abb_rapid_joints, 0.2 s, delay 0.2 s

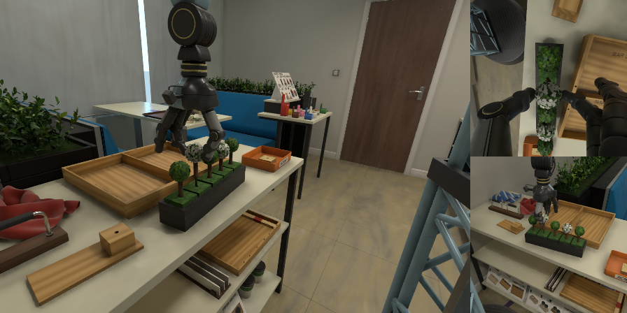R joints 42 59 -3 124 -37 -4 8, 394 -330 171, 0 0 -100, 97 -26 0, 46, tips 0 -36 176, 30 94 176, 0 33 178, -30 94 176. Torso joints 850. Camera 175 214 364, 19 -92 -34, -97 -22 4
MoveAbsJ [42.1,59.0,-2.6,124.0,-36.9,-3.7,8.4], vmax, fine, tool0;
g_MoveTo 46.3;
Set_thumb [0.0,-36.3,175.8];
Set_index [30.3,94.3,176.3];
Set_middle [0.0,33.3,177.8];
Set_ring [-30.3,94.3,176.2];
Set_torso [850.3];

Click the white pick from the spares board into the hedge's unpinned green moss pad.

MoveAbsJ [41.6,60.3,-3.1,123.3,-36.6,-4.5,8.4], vmax, fine, tool0;
g_MoveTo 31.3;
Set_thumb [0.0,-24.7,173.4];
Set_index [30.3,94.3,176.7];
Set_middle [0.0,15.3,173.4];
Set_ring [-30.3,94.0,176.3];
